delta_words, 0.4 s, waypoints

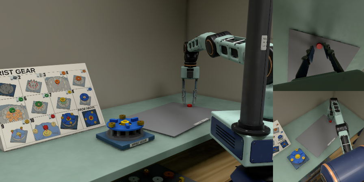R 286 342 1474, 0 100 -1, 98 0 -18, 38. Base. Camera 386, 0 19 98, 100 0 0

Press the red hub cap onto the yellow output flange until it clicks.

R left 1 down 13 away 1 cw 1 B499500500
